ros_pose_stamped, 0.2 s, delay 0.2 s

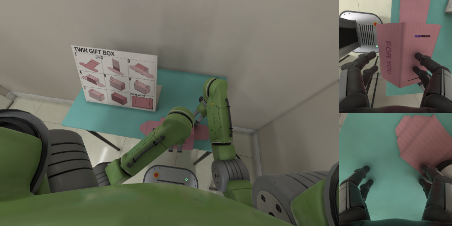R 441 -129 836, 1 -2 -100, -68 73 -2, 113, tips 18 -65 147, 18 64 147, -18 64 146, -18 -64 147. L 284 3 909, 15 1 -99, 99 4 15, 84, tips 18 50 146, 18 -51 147, -18 -50 147, -18 51 147. Base. Camera 93 8 1516, 45 6 -89, 13 -99 0
right_pose: {position: {x: 0.4414, y: -0.1293, z: 0.8364}, orientation: {x: -0.366, y: 0.930, z: -0.010, w: 0.000}}
right_gripper: {position: 0.1126}
right_thumb: {thumb_x: 0.0184, thumb_y: -0.0645, thumb_z: 0.1469}
right_index: {index_x: 0.0184, index_y: 0.0641, index_z: 0.1466}
right_middle: {middle_x: -0.0184, middle_y: 0.0645, middle_z: 0.1464}
right_ring: {ring_x: -0.0184, ring_y: -0.0636, ring_z: 0.1470}
left_pose: {position: {x: 0.2840, y: 0.0035, z: 0.9094}, orientation: {x: 0.691, y: 0.719, z: 0.054, w: 0.051}}
left_gripper: {position: 0.0843}
left_thumb: {thumb_x: 0.0183, thumb_y: 0.0496, thumb_z: 0.1465}
left_index: {index_x: 0.0184, index_y: -0.0507, index_z: 0.1468}
left_middle: {middle_x: -0.0184, middle_y: -0.0504, middle_z: 0.1469}
left_ring: {ring_x: -0.0184, ring_y: 0.0510, ring_z: 0.1465}
base: {forward: 0.0000, left: 0.0000, turn_left: 0.000}

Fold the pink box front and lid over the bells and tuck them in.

right_pose: {position: {x: 0.4411, y: -0.1299, z: 0.8328}, orientation: {x: -0.367, y: 0.930, z: -0.017, w: 0.004}}
right_gripper: {position: 0.1094}
right_thumb: {thumb_x: 0.0184, thumb_y: -0.0644, thumb_z: 0.1469}
right_index: {index_x: 0.0184, index_y: 0.0611, index_z: 0.1478}
right_middle: {middle_x: -0.0184, middle_y: 0.0644, middle_z: 0.1464}
right_ring: {ring_x: -0.0184, ring_y: -0.0639, ring_z: 0.1470}
left_pose: {position: {x: 0.2921, y: 0.0038, z: 0.9015}, orientation: {x: 0.685, y: 0.714, z: 0.105, w: 0.103}}
left_gripper: {position: 0.0687}
left_thumb: {thumb_x: 0.0183, thumb_y: 0.0475, thumb_z: 0.1465}
left_index: {index_x: 0.0184, index_y: -0.0373, index_z: 0.1463}
left_middle: {middle_x: -0.0184, middle_y: -0.0372, middle_z: 0.1464}
left_ring: {ring_x: -0.0184, ring_y: 0.0347, ring_z: 0.1435}
base: {forward: 0.0001, left: 0.0000, turn_left: 0.000}
